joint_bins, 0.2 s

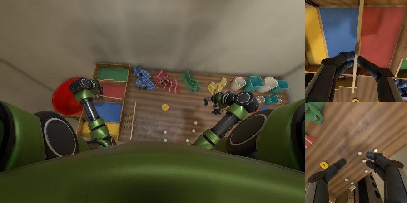R joints 44 -14 128 43 -108 107, 329 -361 216, 0 0 -100, -71 -71 0, 45, tips 0 -32 146, 12 30 147, -12 30 147. L joints 27 -5 110 21 -76 145, 441 364 151, -7 0 -100, 99 -15 -7, 1, tips 0 9 144, 12 -9 146, -12 -9 146. Torso joints 762. Base. Head 0 69. Camera 88 0 942, 36 0 -93, 0 -100 0

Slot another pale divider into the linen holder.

128 128 128 128 128 128 91 128 128 128 128 128 128 128 128 128 128 129 124 125 133 131 0 128 128 128 128 128 128 128 128 128 128 128 128 128 128 128
